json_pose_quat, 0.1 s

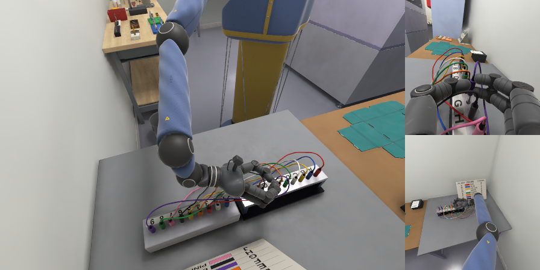R 847 276 132, -42 87 -25, 87 47 14, 4, tips 0 -15 159, 15 13 159, -15 12 161. Base. Camera 1174 223 652, -59 -34 -73, -44 90 -5
{"arm": {"position": [0.847, 0.276, 0.132], "rotation": [0.493, -0.369, -0.700, -0.361], "gripper": 0.004, "thumb": [0.000, -0.015, 0.159], "index": [0.015, 0.013, 0.159], "middle": [-0.015, 0.012, 0.161]}, "base": [0.000, 0.000, 0.000]}

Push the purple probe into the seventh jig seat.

{"arm": {"position": [0.849, 0.272, 0.130], "rotation": [0.493, -0.369, -0.701, -0.361], "gripper": 0.000, "thumb": [0.000, -0.008, 0.155], "index": [0.015, 0.009, 0.158], "middle": [-0.015, 0.005, 0.158]}}
